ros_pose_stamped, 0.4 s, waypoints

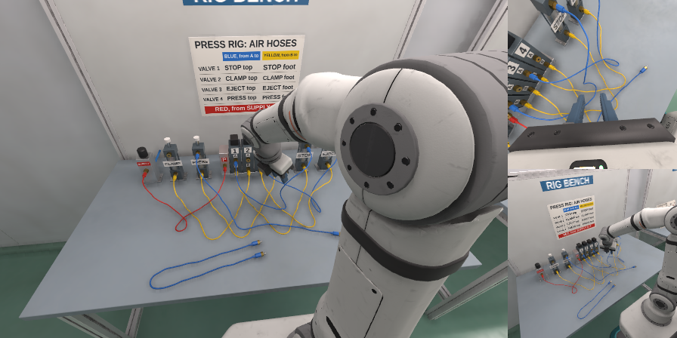R 494 7 985, 25 -34 -91, -82 -57 -1, 28. Base. Head -6 40. Camera 8 141 1431, 76 -8 -64, -10 -99 0
pose: {position: {x: 0.4943, y: 0.0072, z: 0.9852}, orientation: {x: 0.863, y: -0.456, z: 0.193, w: 0.096}}
gripper: {position: 0.0280}
base: {forward: 0.0000, left: 0.0000, turn_left: 0.000}
head: {pan: -0.103, tilt: 0.697}

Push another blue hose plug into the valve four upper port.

pose: {position: {x: 0.4325, y: -0.1020, z: 0.9318}, orientation: {x: 0.745, y: -0.631, z: 0.166, w: 0.138}}
base: {forward: 0.0002, left: 0.0000, turn_left: 0.001}
head: {pan: -0.102, tilt: 0.698}
